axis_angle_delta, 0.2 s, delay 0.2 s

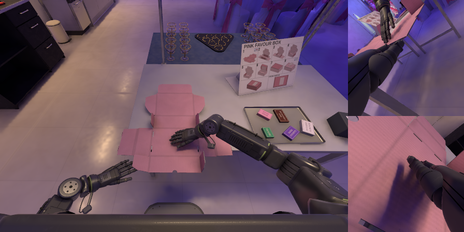R 428 -71 775, 1 -5 -100, 9 99 -5, 25, tips 47 87 63, 22 120 81, 4 130 84, -15 122 82, -33 103 72. L 272 229 746, 18 -29 -94, -49 80 -34, 24, tips 46 -87 62, 23 -120 81, 4 -128 86, -15 -122 82, -34 -103 71. Base. Head 0 53. Camera 124 1 1415, 60 0 -80, 0 -100 0

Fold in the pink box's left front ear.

right position: -0.1 -0.4 -0.8; rotation: -0.96 0.29 0.03 3.2; gripper: 1.0; thumb: 0.1 0.0 0.0; index: 0.0 0.1 0.0; middle: 0.1 -2.8 2.1; ring: 0.0 0.1 0.0
left position: 0.2 -3.3 4.6; rotation: 0.83 0.55 0.01 4.8; gripper: 2.5; thumb: 0.0 0.0 0.1; index: 0.0 0.0 0.0; middle: 0.0 -0.1 -0.1
base: 0.0 0.0 0.0
